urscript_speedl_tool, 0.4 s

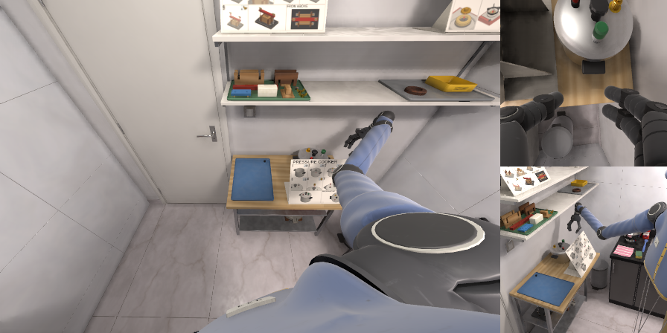R 665 704 876, -31 94 12, 14 -8 99, 59, tips 0 -42 177, 15 40 178, -15 40 178. Base. Head -26 44. Camera 951, 0 70 71, 100 0 0

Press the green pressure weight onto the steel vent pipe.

speedl(in_tool([-0.012, -0.002, -0.006, -0.02, 0.02, 0.00]), a=5)
rq_move(155)
set_thumb([0.000, 0.000, 0.000])
set_index([0.000, 0.000, 0.000])
set_middle([0.000, 0.000, 0.000])
set_base([0.000, 0.000, 0.002])
set_head([0.00, 0.00])
